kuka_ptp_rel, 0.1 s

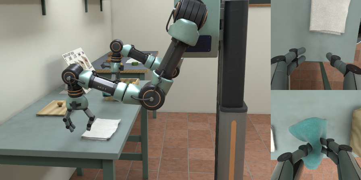R joints 12 20 107 21 -112 95, 479 -325 126, 10 0 -100, 1 -100 0, 13, tips 0 -15 144, 12 14 146, -12 14 145. L joints 19 0 91 11 -110 4, 512 198 85, -1 -17 -98, -100 -1 1, 50, tips 0 34 146, 12 -33 147, -12 -33 147. Torso joints 800. Base. Camera 83 1461 563, 15 -96 -24, -99 -15 -2

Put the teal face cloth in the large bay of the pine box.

R: PTP_REL {A1 0.41, A2 1.97, A3 -0.34, A4 1.89, A5 0.25, A6 0.32}
R: GRIP(0.5)
L: GRIP(49.9)
